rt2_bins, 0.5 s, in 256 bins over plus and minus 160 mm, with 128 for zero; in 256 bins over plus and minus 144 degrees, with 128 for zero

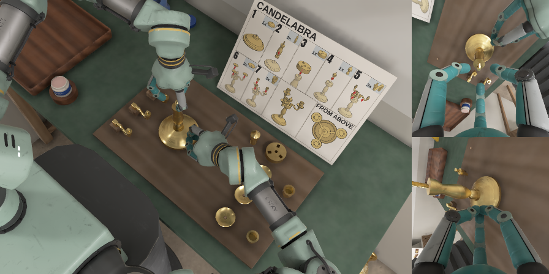R 445 1 82, 18 76 -63, -15 -61 -78, 0, tips 0 -8 147, 5 2 147, -6 2 147. L 456 69 198, 0 0 -100, -45 -89 0, 43, tips 0 29 146, 26 -15 147, -26 -15 147. Base. Camera 73 -321 1011, 38 28 -88, 64 -77 3

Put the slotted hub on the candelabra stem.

0 136 117 140 126 127 130 208 128 101 134 156 144 136 100 144 136 128 128 148 125 127 131 197 128 123 128 125 130 128 132 130 128 128 128 128
